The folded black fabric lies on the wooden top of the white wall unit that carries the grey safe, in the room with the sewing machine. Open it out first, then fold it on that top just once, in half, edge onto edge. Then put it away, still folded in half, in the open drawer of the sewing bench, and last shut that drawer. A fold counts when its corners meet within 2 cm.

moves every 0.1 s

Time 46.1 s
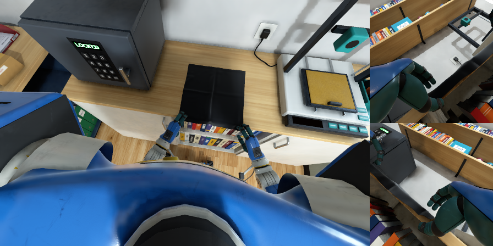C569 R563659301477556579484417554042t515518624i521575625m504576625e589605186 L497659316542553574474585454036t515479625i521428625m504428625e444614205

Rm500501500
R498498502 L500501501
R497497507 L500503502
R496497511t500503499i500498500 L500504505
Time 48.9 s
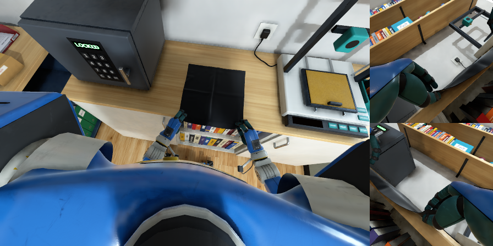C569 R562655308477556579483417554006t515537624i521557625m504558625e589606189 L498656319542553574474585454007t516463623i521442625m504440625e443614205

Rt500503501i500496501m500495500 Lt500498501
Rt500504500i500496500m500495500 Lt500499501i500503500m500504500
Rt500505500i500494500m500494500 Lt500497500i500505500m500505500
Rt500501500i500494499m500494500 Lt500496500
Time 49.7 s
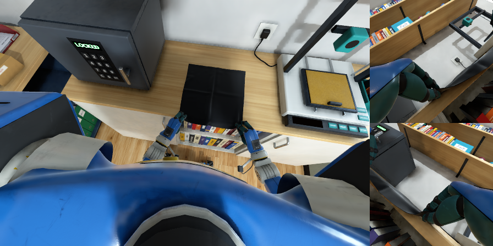C569 R562655308477556579483417554000t515539625i521551626m504550626e589606189 L498655318542553574474585454000t515461626i521448626m504451626e443614205

Rt501515495 Lt500493498i499506498m500500499
Rt501515495i499491496m501496498 Lt500491497i499508497m500501498
Rt501516495i498490496
Rt500512496i498492497m501497499
Rt500510497i499493498m500498499
Rt500508497i500494498
hold
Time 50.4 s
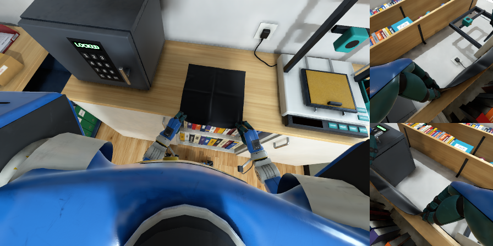C569 R562655308477556579483417554000t516539625i522550626m504549625e589606189 L498656318542553574474585454000t515461625i521448626m504451625e443614205

hold
R499495502498500501500i499495498 L500495502498500500500t500489497i499508498
R500489504496501501500 L500489504496499501500t501488496i499509497m500502499
R501479510492502501500t500510497i499495498 L501479511492499502500t501489497i499508497
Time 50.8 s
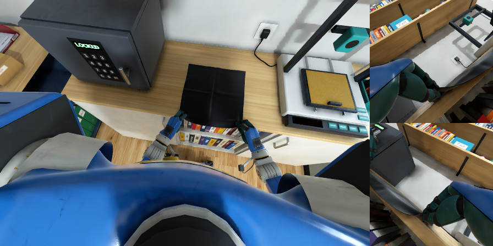C569 R562653309477559577485419557000t515538625i521549625m504549625e590606188 L498653319541556572473583450000t515461625i521449626m504451624e442614205

R502472518487503500500 L503471519487498504500t501488496i499508497
R503467528483503501500 L505466528484498504500t501489497
R504469536482503501500 L506468536483497504500t501490497i499506498m501501500
R505471542482503501500 L506472543482497504500t501489497i499507498
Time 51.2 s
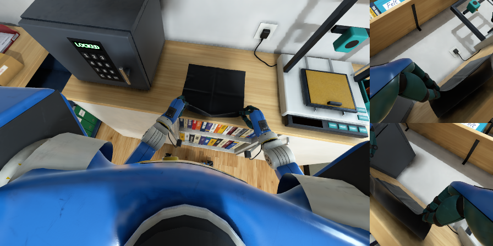C569 R564641320479575563488434574000t515538625i521549625m504549625e596605193 L500641331535573559471568433000t514461626i521449626m504451625e429618217

R507473547482504501500 L507474547482497505500t501487496i499508497m500502499
R508475548482504501500t501511497 L508476547482497505500t502487496
R508478547483503501500t501512496i499494498m500498499 L509478546483497505500t502486495i499510496m500503499
R508484546483503501500t501514496 L508484545483498505500t502485495i499511496
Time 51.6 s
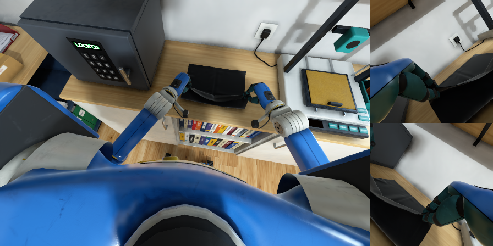C569 R567633338480588544493454589000t515539625i521550625m504549625e606607215 L503633349528587540470548417000t515460625i522449626m504451625e424625249

R508493547483503501500t501512496 L508492546483498504500t502484495i498511496
R507503547484503501500t501513496i499493497 L507503547484498504500
R508511547485503501500t501514496i499492497m500497499 L507511548485497504500m501504498
R508515547486503501500t501515495i499490496 L507515547486497504500
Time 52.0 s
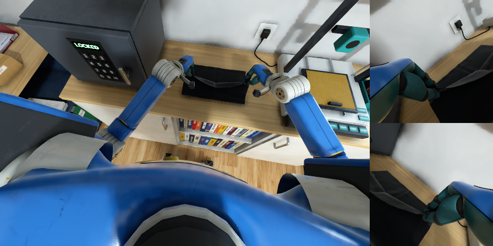C569 R570636357480595524498475597000t515541625i521552626m504549625e610606242 L506636368522595520471526408000t514459625i521449626m504451625e432622275

R508516546486503501500m501496498 L507517546486498504500
R507516543487503501500 L507517543488498503500m500504498
R506517538489502501500 L506517539490498503500
R505518530492502500500 L504517531492499502500
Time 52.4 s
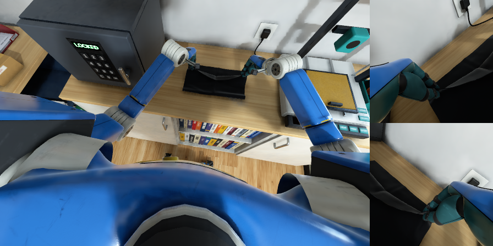C569 R573644373479598507501493600000t515541625i522552626m505549625e606602263 L509644384517598504473509404000t514460625i521449626m504451625e441616293

R505517524495502499500 L503517525494499501500e510484526
R504517520496501500500 L502518520496499501500e504484524
R504516518497501500500 L500517518497499501500e504484521
R503514515497501500500t501512495i499490496m500497498 L500514515
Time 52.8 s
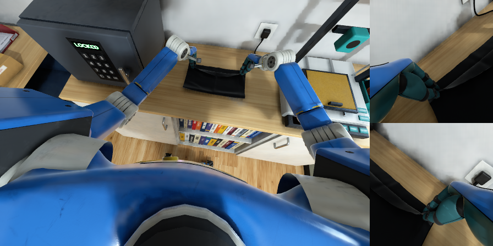C569 R575651382479598501503499600000t515541625i522552626m505550625e601600274 L510651393516599498473502404000t514460625i521449626m504451625e444609303

R502510511t501511496i499491496 L500509511498500500500
R501505505t500507498i499494498m500498499 L500504505499500500500t502486495i499510496m500503498
R500500501500500500500 L500500501t502490497i499507497m500502499
Ri499493498 Lt502491497
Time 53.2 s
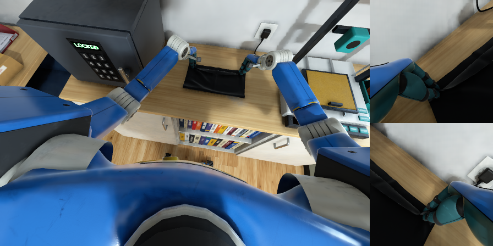C569 R575654384479598500503500600000t515541625i522552626m504550625e598600277 L510654395516599496473501404000t514459625i521449626m504451625e446607305

hold
hold
R499499499
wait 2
R499498498
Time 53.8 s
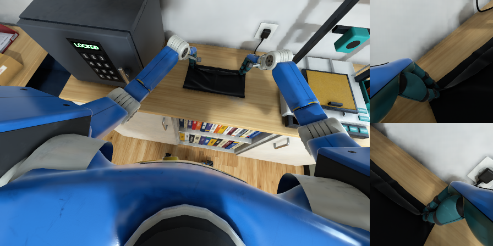C569 R575654384479598500503500600000t515540625i522551626m504550625e598600277 L510654395516599497473501404000t514459625i521449626m504451625e446607305

hold
L499498499
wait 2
Ri499494498m500499499 Lt502492498i500507498
Rt500504498i499498499m500502500 Lt501496498i500503499m500498500
